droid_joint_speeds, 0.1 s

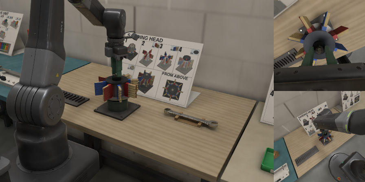R joints -11 30 93 0 57 -141, 509 25 176, 0 0 -100, -47 -88 0, 29. Torso joints 477. Base. Camera -416 -582 603, 79 44 -42, 49 -87 1

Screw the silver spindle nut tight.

[0.00, 0.00, 0.00, 0.00, 0.00, 0.00, 1.00, 0.000, 0.000, 0.000, 0.00]
